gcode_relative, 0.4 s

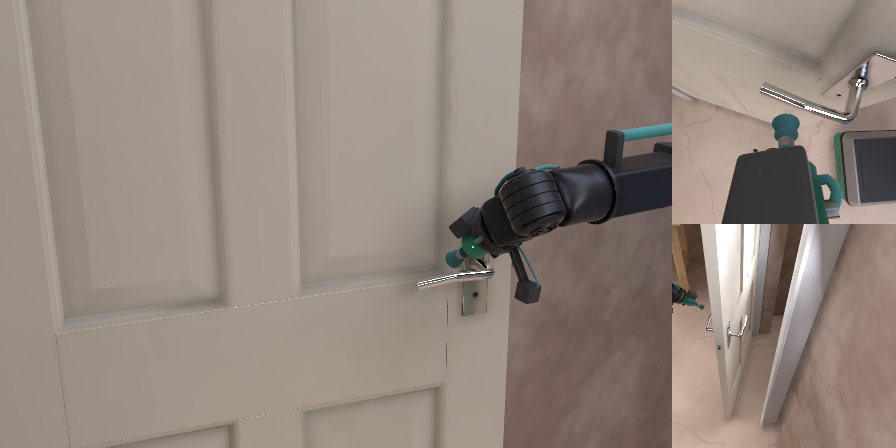R 768 -235 1065, -7 -76 -64, -96 -13 26, 40. Camera 1677 679 1586, -57 -74 -34, -79 62 -2

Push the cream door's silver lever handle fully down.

G91 G1 X0.0 Y-12.1 Z-2.1
